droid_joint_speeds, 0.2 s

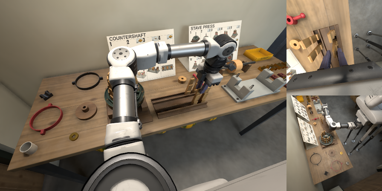R joints 2 100 86 96 79 93 -8, 574 -407 976, 0 0 -100, -100 1 0, 22. Torso joints 629. Base. Camera 245 -21 1417, 63 -17 -76, -26 -96 0

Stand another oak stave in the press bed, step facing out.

[0.00, 0.00, 0.00, 0.00, 0.00, 0.00, 0.00, 1.00, 0.000, 0.000, 0.000, 0.00]
